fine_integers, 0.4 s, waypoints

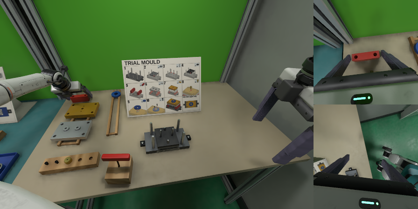R 461 -171 221, 0 0 -100, -99 -16 0, 128. L 565 722 31, 47 31 -82, 54 -84 0, 121. Base. Camera 149 32 508, 71 29 -64, 38 -93 0
46074,-17050,22059,-23966,20310,26,12800,56518,72156,3108,-27325,-8082,-8474,12094,0,0,0

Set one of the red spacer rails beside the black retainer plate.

46021,-17053,22073,-23967,20309,25,12800,56476,72193,3216,-27421,-8039,-8518,8992,-71,1,5
